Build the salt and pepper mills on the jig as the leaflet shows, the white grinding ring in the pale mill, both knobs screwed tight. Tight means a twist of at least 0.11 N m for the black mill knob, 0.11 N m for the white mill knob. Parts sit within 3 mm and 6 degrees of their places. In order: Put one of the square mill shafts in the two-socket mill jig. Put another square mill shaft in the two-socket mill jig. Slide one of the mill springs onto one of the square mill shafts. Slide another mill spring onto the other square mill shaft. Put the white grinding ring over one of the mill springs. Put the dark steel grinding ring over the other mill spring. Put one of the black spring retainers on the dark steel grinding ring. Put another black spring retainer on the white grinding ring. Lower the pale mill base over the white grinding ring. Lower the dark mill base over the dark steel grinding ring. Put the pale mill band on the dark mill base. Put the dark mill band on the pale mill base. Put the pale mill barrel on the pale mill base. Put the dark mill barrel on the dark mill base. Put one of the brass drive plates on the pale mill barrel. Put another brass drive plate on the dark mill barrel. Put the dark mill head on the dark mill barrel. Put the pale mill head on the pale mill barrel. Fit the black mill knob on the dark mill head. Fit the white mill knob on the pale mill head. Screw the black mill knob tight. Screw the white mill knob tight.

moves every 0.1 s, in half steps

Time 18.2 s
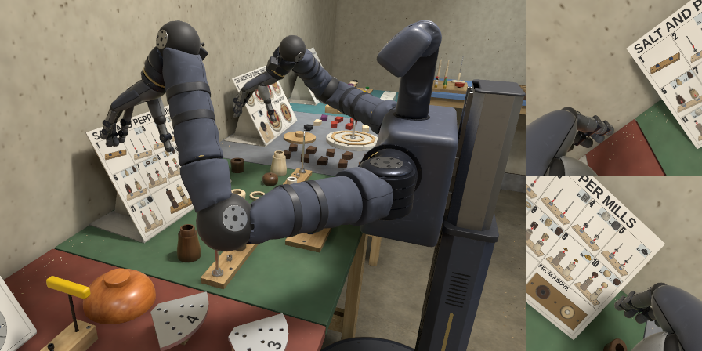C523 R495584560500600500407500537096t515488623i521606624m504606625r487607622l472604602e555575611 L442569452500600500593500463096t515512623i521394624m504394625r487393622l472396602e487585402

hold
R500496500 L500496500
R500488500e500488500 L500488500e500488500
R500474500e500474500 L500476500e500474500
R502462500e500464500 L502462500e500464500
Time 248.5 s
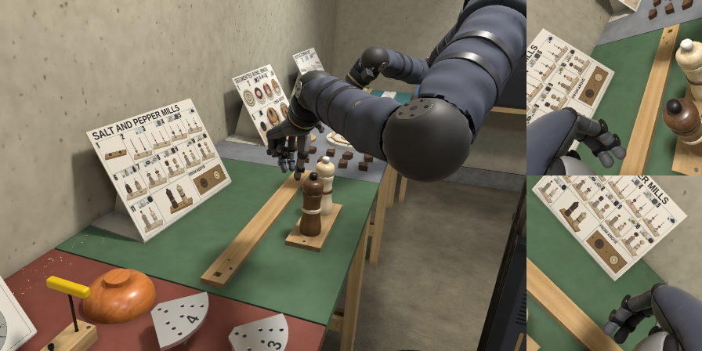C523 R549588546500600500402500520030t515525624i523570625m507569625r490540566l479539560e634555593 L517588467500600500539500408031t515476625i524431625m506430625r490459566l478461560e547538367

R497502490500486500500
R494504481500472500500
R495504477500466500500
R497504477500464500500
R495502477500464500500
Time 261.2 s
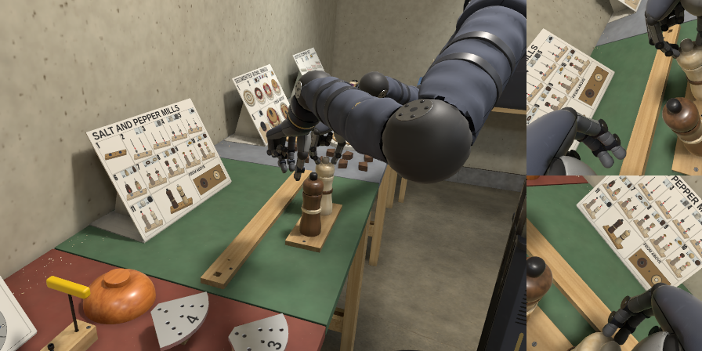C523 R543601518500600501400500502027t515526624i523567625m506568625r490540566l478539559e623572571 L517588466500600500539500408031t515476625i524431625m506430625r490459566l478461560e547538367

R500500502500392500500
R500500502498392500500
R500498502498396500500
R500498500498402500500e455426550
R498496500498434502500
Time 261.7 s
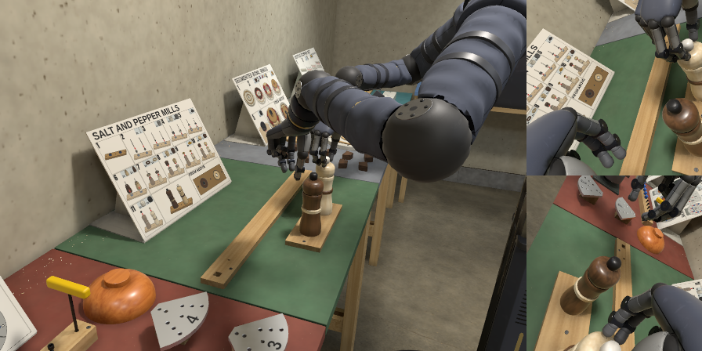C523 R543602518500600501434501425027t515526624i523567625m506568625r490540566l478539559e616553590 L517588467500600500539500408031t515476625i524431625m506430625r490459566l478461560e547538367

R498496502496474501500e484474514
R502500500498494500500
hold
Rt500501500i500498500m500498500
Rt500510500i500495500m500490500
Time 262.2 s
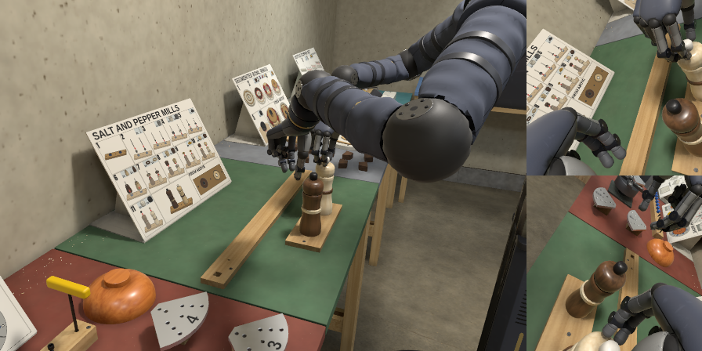C523 R543601518499600500444500417025t515527624i523566625m506567625r490540566l478539559e614550592 L517588467500600500539500408031t515476625i524431625m506430625r490459566l478461560e547538367

Rm500493500
Rt500504500i500495500m500495500
Rt500498500i500495500m500496500
Rt500503499i500499500m500498499
Rt501516496i499496498m500494497r500500498l500500499
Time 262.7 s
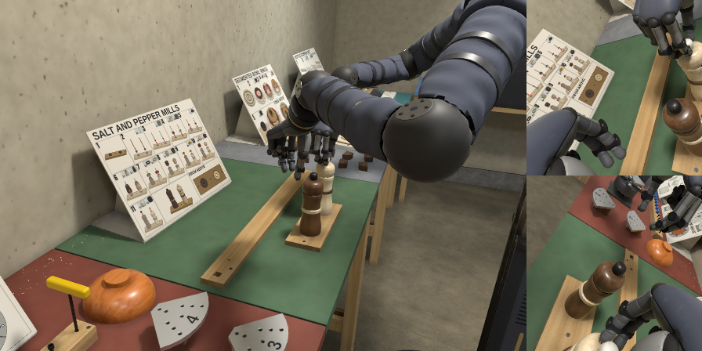C523 R543601518499600500444500417015t515530625i523560625m506560625r490540566l478539559e614550592 L517588466500600500539500408031t515476625i524431625m506430625r490459566l478461560e547538367

Rt503529489i498490495m499488494r500500497l501500497
Rt504536483i498484493m499484492r500500497
Rr500500497l501501497
R500500500500502500500t503530486i498485494m499486493r500500497
R500502500500528498500m499487494r500500497l501501498
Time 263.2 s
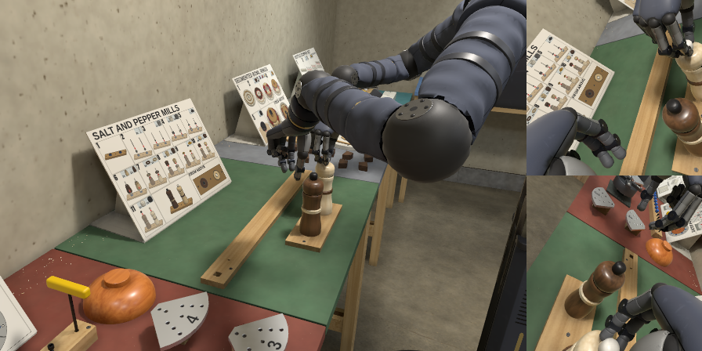C523 R543601518499600500443500418009t516535624i524560625m506558624r490540562l479540555e614550592 L517588466500600500539500408031t515476625i524431625m506430625r490459566l478461560e547538367

R500502500500560498500t502527488m500489494r500500497l500500498
R502502500500576500500t503526489i497486495m501490495l500500498
R502502500502580500500t504525489i497487495r500501497l500500498
R500502500502582500500t506524490i497489496l500501498
R498500500502584500500t509523491i497491496m499488495
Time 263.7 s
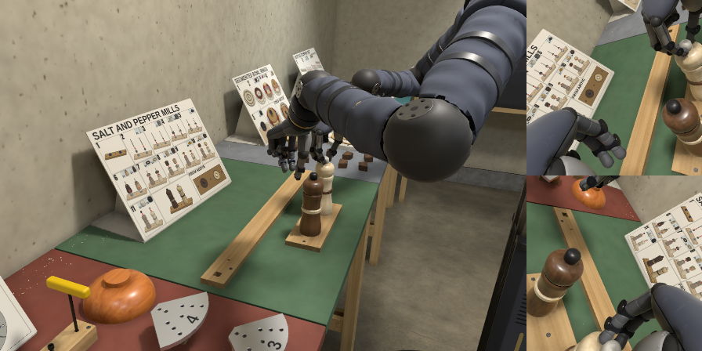C523 R543601518500600500405500469008t509536623i525557624m506560624r490541558l479540552e621561585 L518588466500600500539500408031t515476625i524431625m506430625r490459566l478461560e547538367

R498500500502584500500t512522492i497492497m499489496r499501499l500501499
R498500502502582500500t515521492i497494498l500501499
R500500502500556500500t517522492i498495498r500501499
R502500500500524500500t516520492i498492497r500502499
Rt516518493m500493497
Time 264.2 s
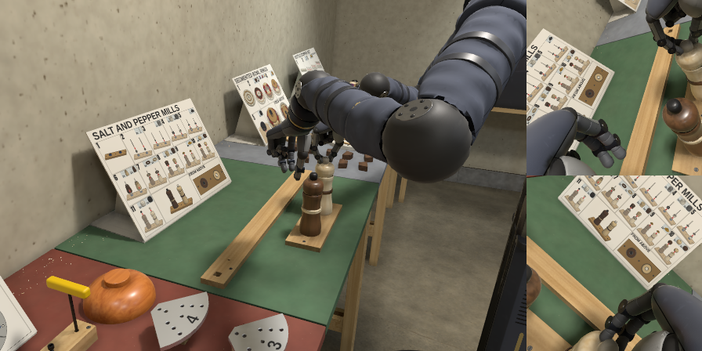C523 R543601518500600499403500524006t508537622i524559625m506557624r490542556l478542551e621572571 L517588466500600500539500408031t515476625i524431625m506430625r490459566l478461560e547538367

Rt517517494
Ri497491497m500494497
Rt517516494
hold
Rm500495498
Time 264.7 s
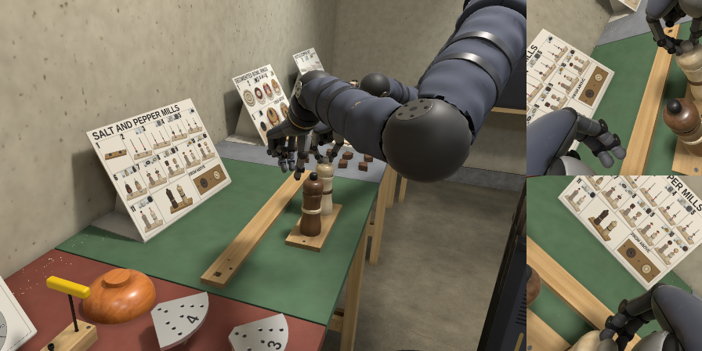C523 R543601518500600500403500524007t509536623i524560625m506557624r490543556l478542551e621572570 L517588467500600500539500408031t515476625i524431625m506430625r490459566l478461560e547538367

hold
hold
hold
hold
hold
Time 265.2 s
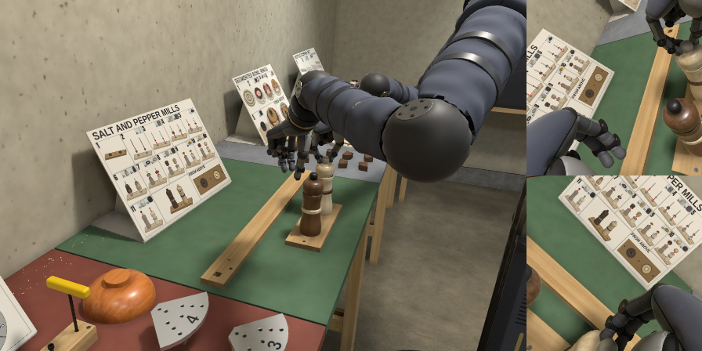C523 R543601518500600500403500524007t510536623i524560625m506557624r490543556l478542551e621572570 L517588467500600500539500408031t515476625i524431625m506430625r490459566l478461560e547538367

hold
hold
hold
hold
hold
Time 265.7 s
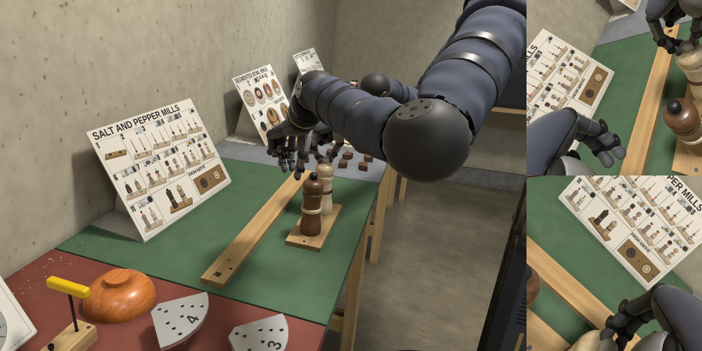C523 R543601518500600500403500524008t510536623i524561625m506557624r490543556l478542551e621572570 L517588467500600500539500408031t515476625i524431625m506430625r490459566l478461560e547538367

hold
hold
Rt508508498i498494498m499497499
Rt499500500i500499500m500500501
Rt500499500i500502500m500502500
Rt501498500i500503500m501503500
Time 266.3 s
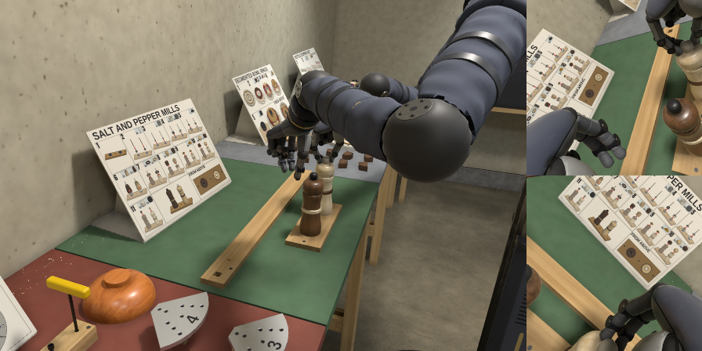C523 R543601518500600500403500525010t509535623i524561625m506557624r490543556l478542551e621572570 L517588467500600500539500408031t515476625i524431625m506430625r490459566l478461560e547538367

Rt502497500i500504500m500505500
Rt503491500i500508500m500509500r500499502l500499501
Rt504490501i500506500m500511501r500497503l501497503
Rt504493501i500503500r500499505l501498505
Rt503498501m500503501r500499503
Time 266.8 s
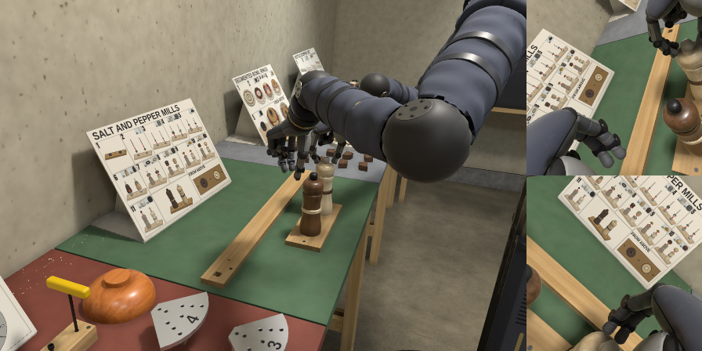C523 R543601518500600500403500525030t513524624i524569625m506569625r490541559l479539554e621573570 L517588466500600500539500408031t515476625i524431625m506430625r490459566l478461560e547538367

Rr500500502l500500502
Rr500500502l500500502
Rr500500502
R500490502r500500502
R501472506r500500502l500500502
R504460527500498500500r500500502
